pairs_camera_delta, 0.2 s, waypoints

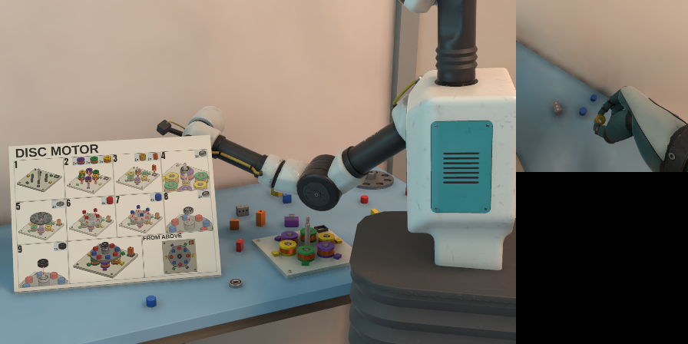R -236 44 1912, -26 95 17, -55 -30 78, 6, tips 15 32 124, 16 63 125, 7 44 64, -9 41 57, -21 41 52. Base. Camera 781, -1 -94 -35

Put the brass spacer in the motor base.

position x=+0 y=-23 z=-8 rotation rx=+0.0 ry=+0.0 rz=-0.1 grip=-6 thumb thumb_x=+2 thumb_y=+16 thumb_z=-5 index index_x=+1 index_y=-17 index_z=-6 middle middle_x=+0 middle_y=+0 middle_z=-1 ring ring_x=-1 ring_y=+1 ring_z=+0 little little_x=+0 little_y=+0 little_z=+0 | base forward=+0 left=+0 turn_left=+0.0
